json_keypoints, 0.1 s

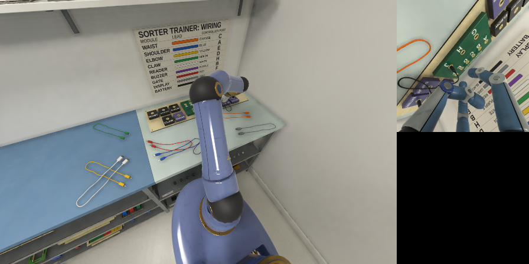R 608 -277 129, 67 16 -72, 70 20 69, 29, tips 0 28 102, 17 10 146, -16 10 146. Base. Camera 9 117 654, 57 -28 -77, -44 -90 0
{"arm": {"points": [527.5, -296.5, 215.8, 590.9, -281.5, 112.2, 624.7, -271.9, 145.6], "thumb": [0.0, 27.9, 102.3], "index": [17.1, 9.9, 146.4], "middle": [-16.4, 9.8, 146.3]}, "base": [0.0, 0.0, 0.000]}

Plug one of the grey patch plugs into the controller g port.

{"arm": {"points": [526.7, -297.3, 214.9, 589.7, -282.7, 111.0, 623.2, -271.6, 144.2], "thumb": [0.0, 27.9, 101.6], "index": [17.0, 9.9, 146.4], "middle": [-17.1, 9.3, 146.0]}, "base": [0.0, 0.1, 0.000]}
